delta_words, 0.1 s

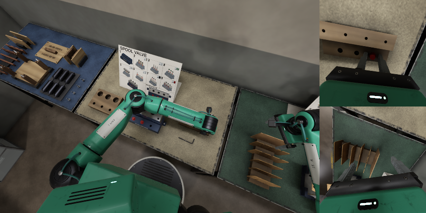R 476 709 151, 0 100 0, -8 0 100, 110. L 202 911 233, 6 99 14, 91 0 -41, 33. Base. Camera 942, -6 92 39, 100 7 0

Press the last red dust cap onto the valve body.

R right 0 open 1 L down 1 B500500500
